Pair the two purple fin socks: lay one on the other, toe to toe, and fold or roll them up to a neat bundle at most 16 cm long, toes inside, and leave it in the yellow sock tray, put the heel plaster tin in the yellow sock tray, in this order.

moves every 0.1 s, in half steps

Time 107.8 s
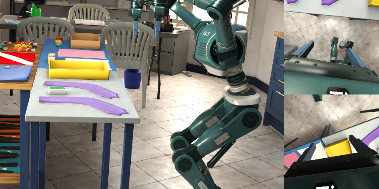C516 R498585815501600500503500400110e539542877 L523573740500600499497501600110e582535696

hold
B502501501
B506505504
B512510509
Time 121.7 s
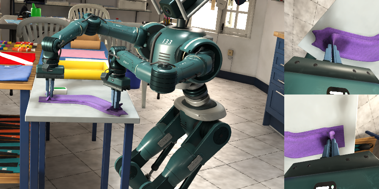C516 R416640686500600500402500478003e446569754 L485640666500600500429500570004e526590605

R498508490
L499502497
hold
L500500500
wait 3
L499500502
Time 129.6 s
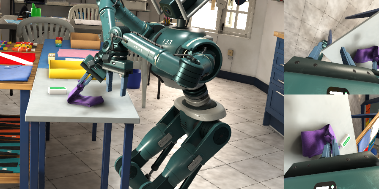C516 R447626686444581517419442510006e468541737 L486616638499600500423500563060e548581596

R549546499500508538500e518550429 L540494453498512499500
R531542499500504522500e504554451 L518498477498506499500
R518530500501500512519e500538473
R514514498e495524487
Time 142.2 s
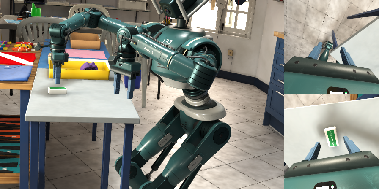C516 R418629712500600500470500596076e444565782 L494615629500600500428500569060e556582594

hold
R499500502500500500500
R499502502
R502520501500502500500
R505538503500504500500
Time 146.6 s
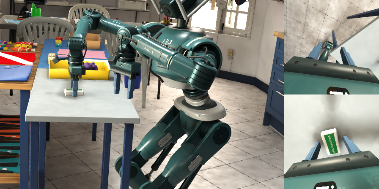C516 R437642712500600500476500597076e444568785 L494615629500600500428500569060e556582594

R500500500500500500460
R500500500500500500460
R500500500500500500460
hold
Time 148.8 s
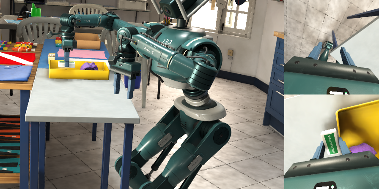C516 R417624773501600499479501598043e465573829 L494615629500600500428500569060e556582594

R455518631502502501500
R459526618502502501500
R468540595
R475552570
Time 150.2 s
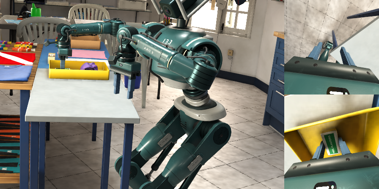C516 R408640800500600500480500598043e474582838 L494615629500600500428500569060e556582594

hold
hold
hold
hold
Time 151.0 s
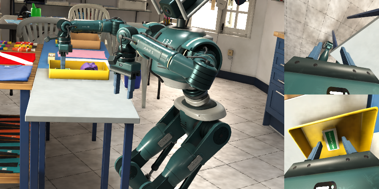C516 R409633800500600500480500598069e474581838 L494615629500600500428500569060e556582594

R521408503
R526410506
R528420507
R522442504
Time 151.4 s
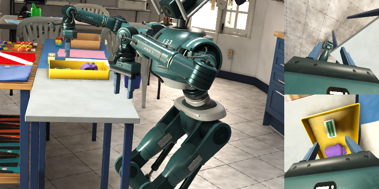C516 R413617801499600500480500598085e476580840 L494615629500600500428500569060e556582594

R516464503
R508484502
hold
hold
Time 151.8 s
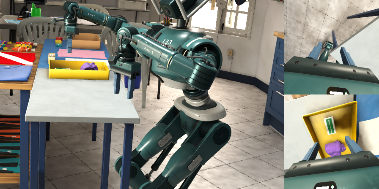C516 R416612801500600500480500598085e477579840 L494615629500600500428500569060e556582594

hold
hold
hold
hold
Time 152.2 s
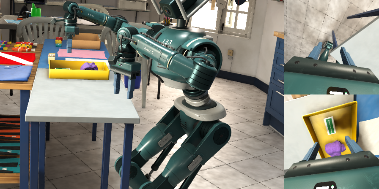C516 R416612801500600500480500598085e477579840 L494615629500600500428500569060e556582594

hold
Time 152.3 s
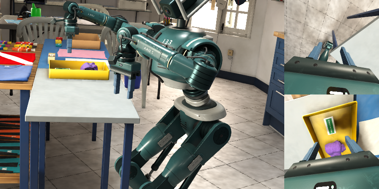C516 R416612801500600500480500598085e477579840 L494615629500600500428500569060e556582594

hold
hold
hold
hold
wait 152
done
